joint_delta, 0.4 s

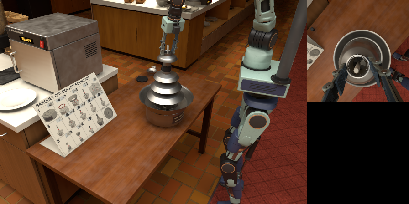R joints -63 20 -50 109 3 52 61, 481 106 437, 17 -18 -97, -73 -68 0, 50. Torso joints 451. Base. Camera 151 1313 923, 27 -80 -54, -95 -33 1

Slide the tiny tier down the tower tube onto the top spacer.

R505506504506505489497488
